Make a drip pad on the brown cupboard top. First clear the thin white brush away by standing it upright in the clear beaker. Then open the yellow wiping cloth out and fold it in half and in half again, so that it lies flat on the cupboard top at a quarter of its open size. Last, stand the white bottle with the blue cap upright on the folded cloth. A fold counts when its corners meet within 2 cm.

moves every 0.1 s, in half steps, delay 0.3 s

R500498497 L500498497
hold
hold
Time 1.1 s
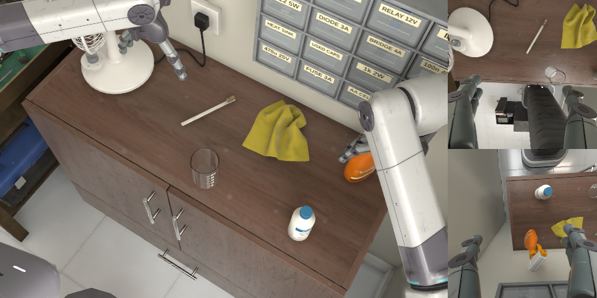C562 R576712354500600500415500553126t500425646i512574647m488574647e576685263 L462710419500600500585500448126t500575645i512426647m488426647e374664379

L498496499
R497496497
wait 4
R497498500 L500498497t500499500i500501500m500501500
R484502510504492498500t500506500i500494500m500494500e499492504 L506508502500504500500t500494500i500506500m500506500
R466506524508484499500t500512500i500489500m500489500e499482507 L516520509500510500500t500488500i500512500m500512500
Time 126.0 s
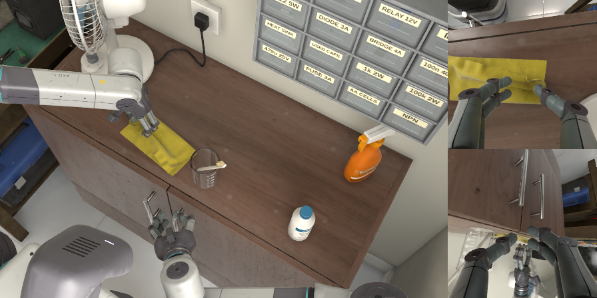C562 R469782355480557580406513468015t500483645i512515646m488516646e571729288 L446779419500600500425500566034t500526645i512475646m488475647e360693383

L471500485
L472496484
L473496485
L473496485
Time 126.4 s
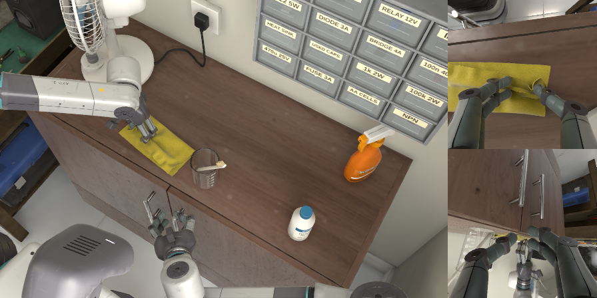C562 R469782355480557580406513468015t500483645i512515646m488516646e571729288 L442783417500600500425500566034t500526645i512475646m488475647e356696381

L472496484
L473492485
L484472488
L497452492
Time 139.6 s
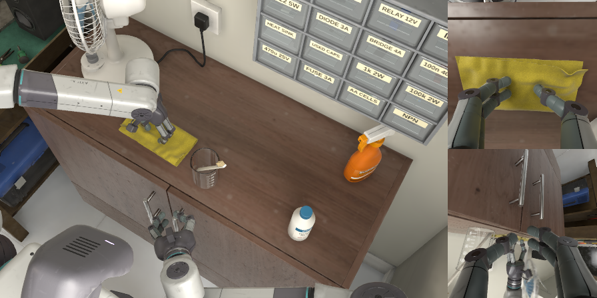C562 R469782355480557580406513468015t500483645i512515646m488516646e571729288 L455784417501600499418501557035t500527645i512474646m488475647e368696386

hold
hold
hold
Lm500499500
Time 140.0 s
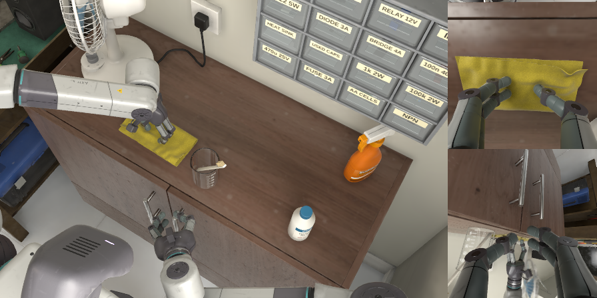C562 R469782355480557580406513468015t500483645i512515646m488516646e571729288 L455784417501600499418501557035t500527645i512474646m488475647e368696386

Li500500501
hold
hold
Lt500500501
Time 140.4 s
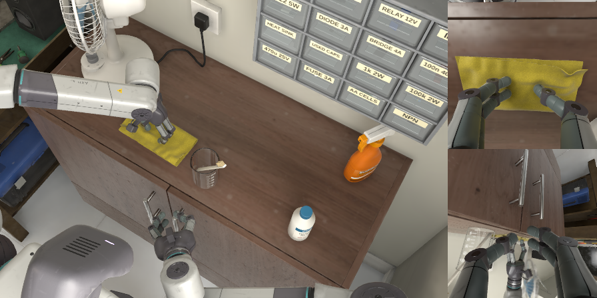C562 R469782355480557580406513468015t500483645i512515646m488516646e571729288 L455784417501600499418501557035t500527645i512474646m488475647e368696386

hold
hold
hold
L500500497i500500499
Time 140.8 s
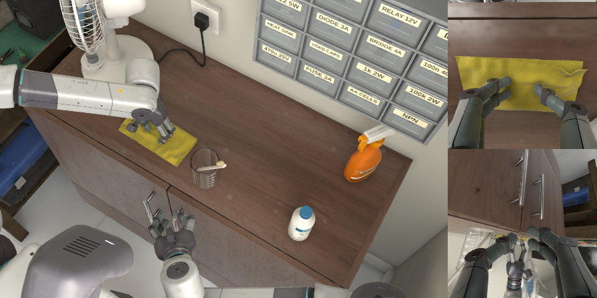C562 R469782355480557580406513468015t500483645i512515646m488516646e571729288 L455784417501600499418501557035t500527646i512475647m488474647e368696386

hold
hold
Lt500500499
hold
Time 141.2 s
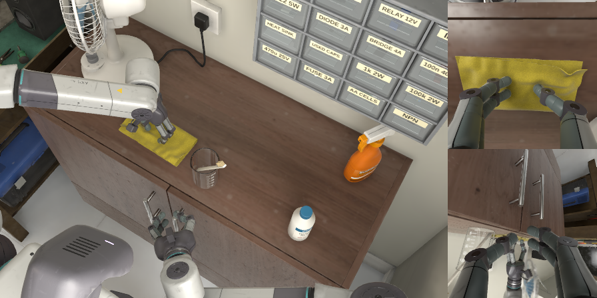C562 R469782355480557580406513468015t500483645i512515646m488516646e571729288 L455784417500600499418501557035t500526646i512475647m488474647e368696386

L500498497
L500498497
hold
Lm500501500
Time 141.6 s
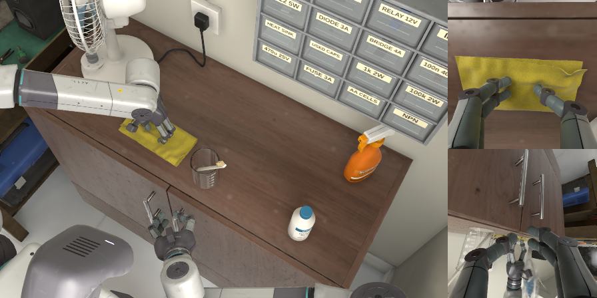C562 R469782355480557580406513468015t500483645i512515646m488516646e571729288 L455784417500600499418501557035t500526645i512475646m488474646e368696386

hold
hold
hold
Lt500505500i500496500m500496500
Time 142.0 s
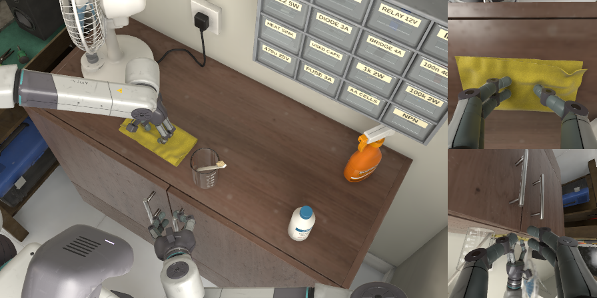C562 R469782355480557580406513468015t500483645i512515646m488516646e571729288 L455784417501600499418501557035t500526645i512475646m488475646e368696386

Lt500505501m500495501
Lt500505501
Lt500504501m500496501
Lm500496500
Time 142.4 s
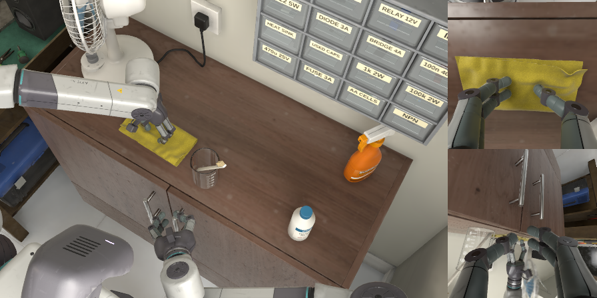C562 R469782355480557580406513468015t500483645i512515646m488516646e571729288 L455784417501600499418501557038t500528645i512473646m488474646e368696386

Lm500496500
Lt500499500m500501500
Lt500491498i500506499m500508499
Lt500482494i500513497m500515496
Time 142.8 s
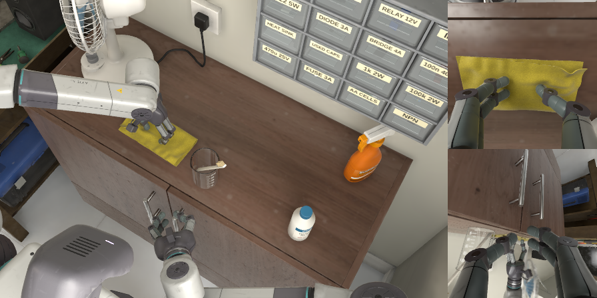C562 R469782355480557580406513468015t500483645i512515646m488516646e571729288 L455784417501600499418501557042t500530646i512471646m488471647e368696386

Lt500476491i500518495m500519494
Lt500478491i500518495m500519494
Lt500511505i500494503m500492503
Lt500516508i500491505m500489505
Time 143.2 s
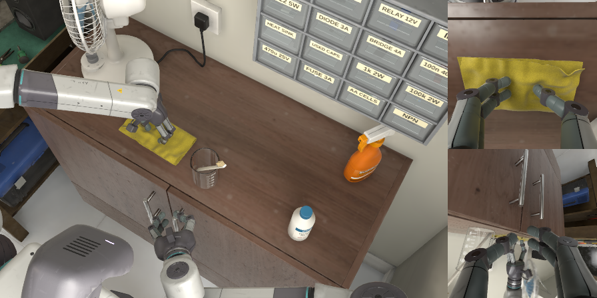C562 R469782355480557580406513468015t500483645i512515646m488516646e571729288 L455784417500600499418501557021t500518642i512479644m488481644e368696386

Li500490504
Lt500501501i500500501m500500501
Lt500492498i500506499m500507499
Lt500485495i500511497m500512497
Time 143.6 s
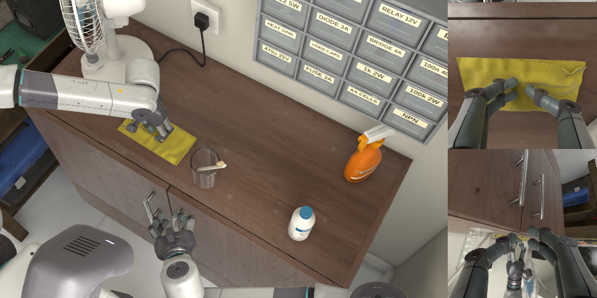C562 R469782355480557580406513468015t500483645i512515646m488516646e571729288 L455784417501600499418501557021t500520644i512481646m488481646e368696386

Lt500486495i500511496m500511496
Lt500487495i500511496m500511496
Lt500510505i500494503m500494503
Lt500510506i500493504m500493504
